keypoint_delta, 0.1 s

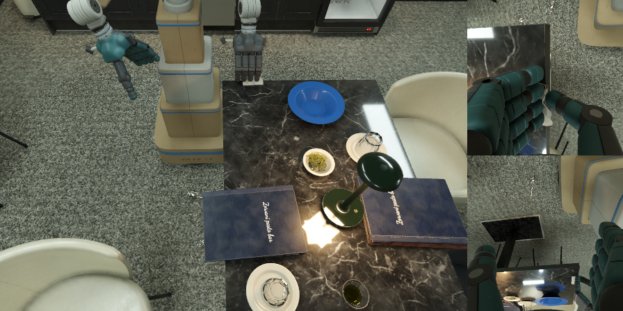R -339 749 800, 37 93 -4, 11 0 99, 156, tips 0 -96 181, 43 93 184, 14 93 184, -14 93 184, -43 93 184. L 80 866 937, 2 93 -38, -3 38 92, 1, tips 0 14 179, 43 -13 183, 14 -13 183, -14 -13 183, -43 -13 183. Camera 1630, 2 86 51, 100 -2 0

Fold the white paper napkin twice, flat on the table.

R500500500500500500500500500t500500500i500500500m500500500r500500500l500500500 L500495483499507533499516539t500499500i500501500m500501500r500501500l500501500
